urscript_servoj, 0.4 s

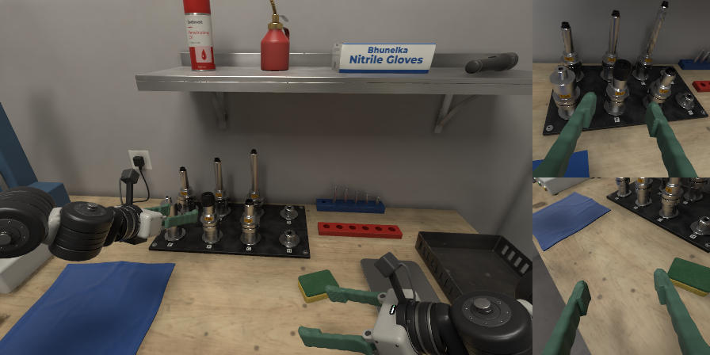R joints 102 54 -87 135 -32 -27 -87, 506 -76 1050, 45 69 -57, 84 -55 0, 90. L joints 108 59 -87 117 -30 -40 -73, 718 269 1107, 85 -23 -47, -26 -96 0, 70. Torso joints 467. Camera 204 6 1489, 88 6 -46, 7 -100 0
servoj([1.7757, 0.9388, -1.5251, 2.3548, -0.5632, -0.4680, -1.5190]) # right
rq_move(69) # right
servoj([1.8899, 1.0244, -1.5175, 2.0336, -0.5279, -0.6905, -1.2673]) # left
rq_move(111) # left
set_torso([0.467])

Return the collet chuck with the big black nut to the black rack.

servoj([1.7773, 0.9385, -1.5249, 2.3563, -0.5652, -0.4696, -1.5164]) # right
servoj([1.9217, 1.0182, -1.5077, 2.0364, -0.6202, -0.6747, -1.2072]) # left
